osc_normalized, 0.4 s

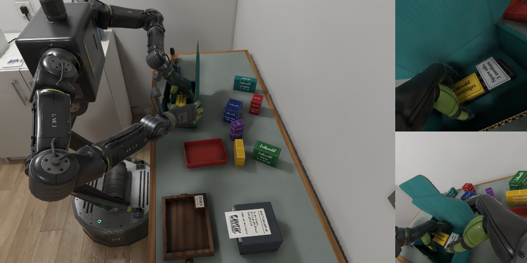R 404 -145 158, 1 91 -42, 100 -1 0, 90, tips 15 -5 124, 21 99 125, 4 99 125, -13 100 122, -28 99 105. L 407 36 18, -1 -10 -99, -99 15 -1, 55, tips 15 1 124, 15 -94 126, 6 -43 74, -10 -41 66, -22 -39 60. Base. Camera 369 -892 789, 8 69 -72, 99 -11 1

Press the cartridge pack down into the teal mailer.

[0.000, 0.000, 0.000, 0.000, 0.000, 0.000, -0.86, 0.000, 0.000, 0.000, 0.000, 0.000, 0.000, 0.000, 0.000, 0.000, 0.000, 0.000, 0.000, 0.000, 0.000, 0.000, 0.004, -0.002, -0.026, 0.000, 0.000, 0.000, -0.14, 0.000, 0.000, 0.000, 0.000, 0.000, 0.000, 0.000, 0.000, 0.000, 0.000, 0.000, 0.000, 0.000, 0.000, 0.000, 0.000, 0.000, 0.000]
